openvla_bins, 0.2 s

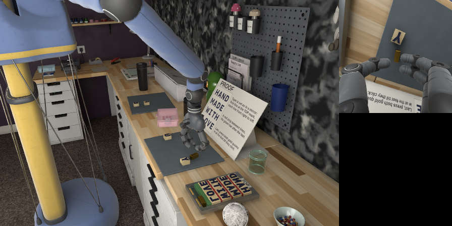R 115 159 1217, 4 91 41, -62 -30 72, 21, tips 0 -23 159, 15 21 160, -15 21 160. Base. Camera 1460, -4 -91 -41

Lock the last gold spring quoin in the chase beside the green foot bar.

128 135 136 129 143 135 34 128 128 128 128 128 128 128 128 128 128 128 128
